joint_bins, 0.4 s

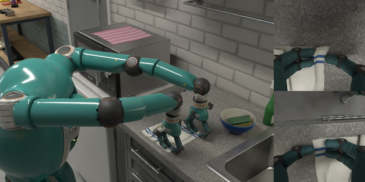R joints 107 29 -94 68 -74 74 102, 541 -12 0, -2 2 -100, -71 70 2, 19, tips 0 -19 129, 12 18 130, -12 18 131. L joints 107 18 -116 22 -49 79 -23, 649 106 3, 0 1 -100, 72 -70 -1, 20, tips 0 19 130, 12 -18 130, -12 -18 130. Torso joints 467. Camera 600 -1042 805, -16 87 -46, 99 17 -2

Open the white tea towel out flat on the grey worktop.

127 127 128 126 128 127 127 41 128 128 128 128 128 128 128 128 128 126 124 120 120 136 128 124 40 128 128 128 128 128 128 128 128 128 128
